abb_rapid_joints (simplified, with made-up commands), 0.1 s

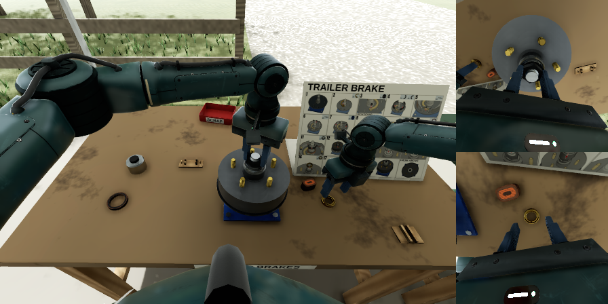R joints 89 58 -109 100 86 -70 28, 450 -303 858, 0 0 -100, 26 -97 0, 54. L joints 93 1 -94 75 94 -87 -136, 464 -68 975, 0 0 -100, 49 87 0, 35. Torso joints 405. Base. Head 0 44. Camera 112 0 1337, 72 0 -70, 0 -100 0
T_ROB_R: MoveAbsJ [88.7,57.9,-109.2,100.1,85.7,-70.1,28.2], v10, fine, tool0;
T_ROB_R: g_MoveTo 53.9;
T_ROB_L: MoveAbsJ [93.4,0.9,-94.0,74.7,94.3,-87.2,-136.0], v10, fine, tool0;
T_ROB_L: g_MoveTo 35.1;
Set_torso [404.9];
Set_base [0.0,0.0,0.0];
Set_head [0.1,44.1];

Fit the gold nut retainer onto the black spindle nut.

T_ROB_R: MoveAbsJ [88.8,57.9,-109.2,100.3,85.6,-70.2,28.3], v10, fine, tool0;
T_ROB_L: MoveAbsJ [92.8,1.2,-93.3,75.3,93.4,-87.6,-158.8], v30, fine, tool0;
T_ROB_L: g_MoveTo 25.0;
Set_base [0.1,0.1,0.0];
